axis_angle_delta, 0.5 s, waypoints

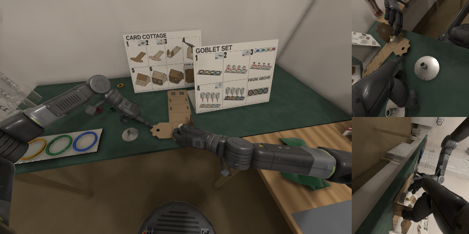R 456 -22 37, 87 19 -46, -22 98 0, 57, tips 14 11 124, 24 83 126, 6 83 125, -10 40 66, -21 39 60. L 510 238 -3, 1 12 -99, 9 99 12, 61, tips 16 -18 107, 25 -145 96, 6 -43 74, -10 -40 66, -22 -39 60. Base. Head 3 40. Camera 163 5 473, 64 4 -77, 5 -100 -1

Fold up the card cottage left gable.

right position: -0.5 -0.4 -1.4; rotation: -0.22 0.98 0.00 4.3; gripper: 5.7; thumb: 0.1 0.0 0.0; index: 0.0 0.0 -0.1; middle: 0.0 0.0 0.0; ring: 0.0 0.0 0.0; little: 0.0 0.0 0.0
left position: 0.0 0.0 0.0; gripper: 6.0; thumb: 0.0 0.0 0.0; index: 0.3 0.0 -0.1; middle: 0.0 0.0 0.0; ring: 0.0 0.0 0.1; little: 0.1 0.0 0.0
base: 0.0 0.0 0.0
head: -0.2 0.0
